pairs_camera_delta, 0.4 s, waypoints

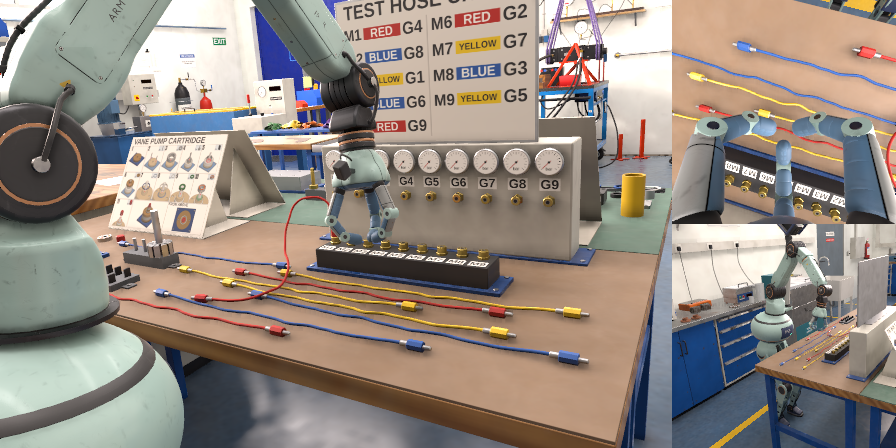R 54 31 880, 13 99 0, -63 8 77, 21, tips 0 -18 133, 16 10 132, -16 9 132. Base. Camera 1179, -9 -96 -25

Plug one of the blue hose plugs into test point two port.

position x=+13 y=+64 z=-89 rotation rx=-3.6 ry=-12.8 rz=-17.1 grip=-1 thumb thumb_x=+0 thumb_y=+0 thumb_z=+0 index index_x=+0 index_y=+0 index_z=+0 middle middle_x=+0 middle_y=+0 middle_z=+0
